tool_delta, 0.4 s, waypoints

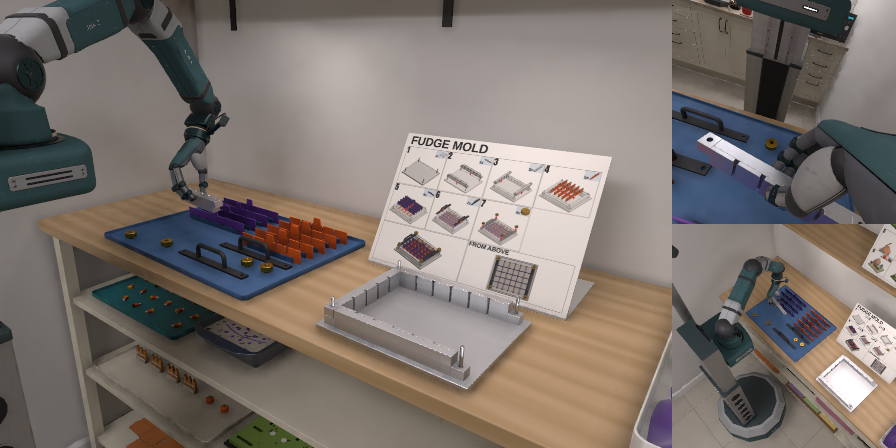R -343 355 1261, 35 91 -23, -75 12 -64, 14, tips 15 33 124, 23 62 125, 7 62 125. Base. Camera 1309, 0 33 95, 100 0 0

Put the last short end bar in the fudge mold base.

R576489527502515550486t503525490i498488496m499487494 B500500500
